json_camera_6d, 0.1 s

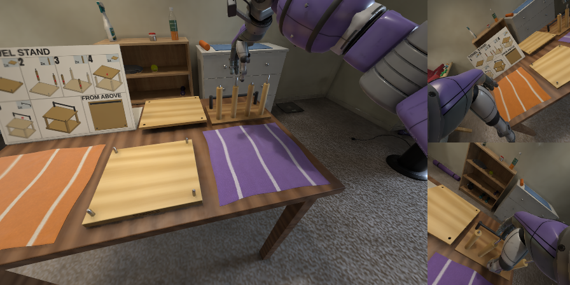R 79 -226 504, 0 77 64, -21 -62 75, 60, tips 15 9 124, 24 84 126, 6 84 125, -10 40 66. L -454 28 54, 0 77 64, 21 63 -75, 96, tips 15 12 123, 21 -106 124, 4 -106 125, -13 -107 122. Base. Head -12 40. Camera 348, 0 -77 -64
{"right": {"position": [0.079, -0.226, 0.504], "rotation": [-0.978, 0.132, -0.160, -0.208, -0.623, 0.754], "gripper": 0.060, "thumb": [0.015, 0.009, 0.124], "index": [0.024, 0.084, 0.126], "middle": [0.006, 0.084, 0.125], "ring": [-0.010, 0.040, 0.066]}, "left": {"position": [-0.454, 0.028, 0.054], "rotation": [0.979, -0.132, 0.158, 0.206, 0.629, -0.750], "gripper": 0.096, "thumb": [0.015, 0.012, 0.123], "index": [0.021, -0.106, 0.124], "middle": [0.004, -0.106, 0.125], "ring": [-0.013, -0.107, 0.122]}, "base": [0.000, 0.000, 0.000], "head": [-0.208, 0.697]}

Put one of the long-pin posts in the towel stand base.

{"right": {"position": [0.082, -0.228, 0.535], "rotation": [-0.978, 0.133, -0.158, -0.206, -0.629, 0.749], "gripper": 0.060, "thumb": [0.015, 0.010, 0.124], "index": [0.024, 0.085, 0.126], "middle": [0.006, 0.084, 0.125], "ring": [-0.010, 0.040, 0.066]}, "left": {"position": [-0.454, 0.028, 0.054], "rotation": [0.979, -0.132, 0.157, 0.206, 0.629, -0.750], "gripper": 0.096, "thumb": [0.015, 0.012, 0.123], "index": [0.021, -0.106, 0.124], "middle": [0.004, -0.106, 0.125], "ring": [-0.013, -0.107, 0.122]}, "base": [0.000, 0.000, 0.000], "head": [-0.207, 0.697]}
